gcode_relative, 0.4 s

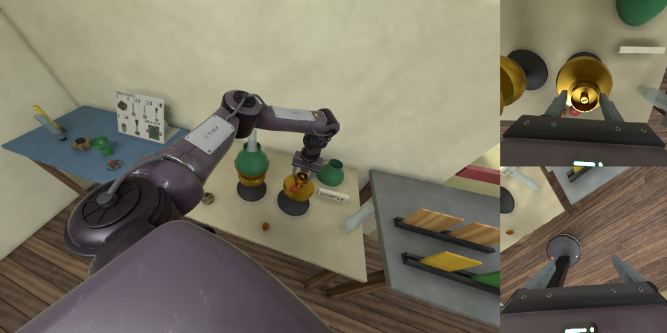R 353 -330 518, 0 0 -100, 0 -100 0, 110. L 604 211 215, 0 0 -100, 34 -94 0, 61. Base. Head 44 48. Camera 110 54 797, 48 47 -74, 69 -72 0

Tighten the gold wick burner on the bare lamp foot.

T2 G91 G1 X0.1 Y-0.1 Z-0.6 A-0.1 B0.2 C50.7 S60.7
